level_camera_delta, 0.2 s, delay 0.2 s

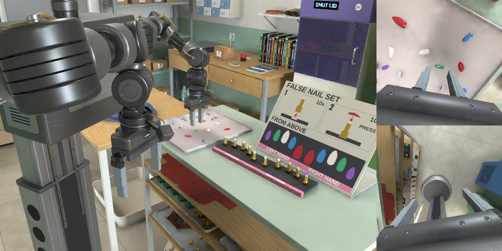R -106 392 612, 0 100 0, -49 0 -87, 110. L 34 587 1377, 0 100 0, -72 0 -70, 40. Base. Camera 1489, 0 40 92, 100 1 0

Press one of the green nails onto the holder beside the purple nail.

R500500500 L500505501500500500500 B500500500
